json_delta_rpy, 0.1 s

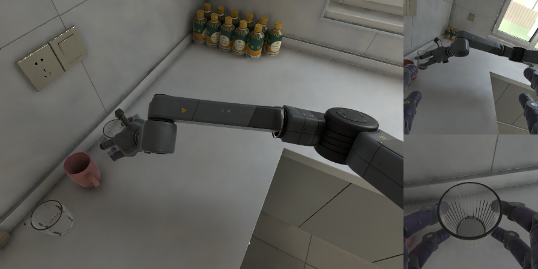R 875 -329 65, 78 -13 -62, -17 -99 0, 63, tips 22 -41 176, 22 41 176, -22 39 176, -22 -40 176. L 614 89 320, 2 -98 -22, -95 -8 30, 151, tips 22 88 176, 22 -88 176, -22 -88 176, -22 88 176. Camera 429 -50 686, 27 -53 -80, -89 -46 0

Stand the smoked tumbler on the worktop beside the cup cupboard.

{"right": {"grip": 0.48, "thumb": {"thumb_x": 0.0, "thumb_y": -5.9, "thumb_z": 0.1}, "index": {"index_x": 0.0, "index_y": 5.8, "index_z": 0.0}, "middle": {"middle_x": 0.0, "middle_y": 5.5, "middle_z": 0.0}, "ring": {"ring_x": 0.0, "ring_y": -5.2, "ring_z": 0.0}}}
